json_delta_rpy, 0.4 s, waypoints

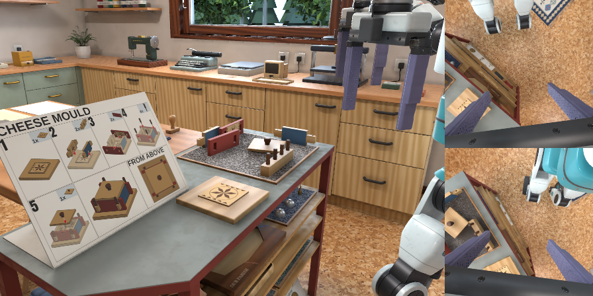R 289 -234 322, 0 0 -100, 0 100 0, 128. L 468 36 306, 0 0 -100, 0 100 0, 128. Base. Camera 931 530 462, -32 -89 -34, -94 33 0

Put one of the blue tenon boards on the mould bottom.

{"right": {"rotation": {"roll": 0.0, "pitch": 0.2, "yaw": 0.0}}, "left": {"position": {"x": 1.2, "y": -2.6, "z": 0.0}, "rotation": {"roll": 0.1, "pitch": 0.2, "yaw": 0.0}}, "base": {"forward": 95.6, "left": -10.2, "turn_left": -12.0}}
